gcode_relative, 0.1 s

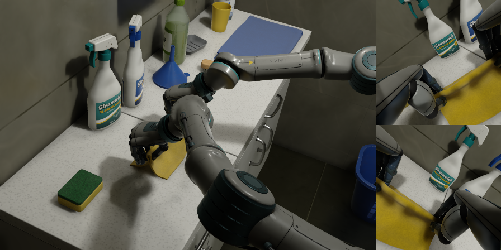R 730 -59 918, 2 12 -99, 96 26 5, 0, tips 17 31 120, 21 46 118, 4 44 121, -12 47 119, -28 50 106. L 689 84 918, 7 -9 -99, -96 -27 -5, 0, tips 16 -31 120, 21 -47 118, 5 -45 122, -12 -48 120, -27 -50 106. Camera 142 731 1689, 44 -65 -62, -77 -62 10

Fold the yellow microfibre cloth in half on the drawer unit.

T1 G91 G1 X3.6 Y3.6 Z8.4 A0.1 B-0.5 C0.0 S0.0
T2 G91 G1 X3.9 Y4.0 Z8.4 A0.1 B-0.3 C-0.1 S0.0
